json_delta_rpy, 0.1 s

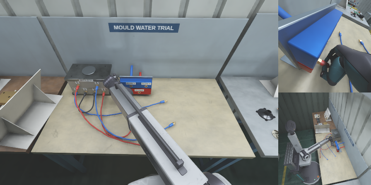R 696 289 39, 27 18 -95, 1 -98 -18, 0, tips 15 36 105, 19 60 104, 7 32 71, -8 29 64, -17 31 56. Base. Camera 29 174 822, 67 1 -75, 2 -100 0

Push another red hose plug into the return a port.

{"arm": {"position": {"x": -3.1, "y": -0.2, "z": -0.2}}, "base": {"forward": 0.5, "left": 0.1, "turn_left": 0.0}}
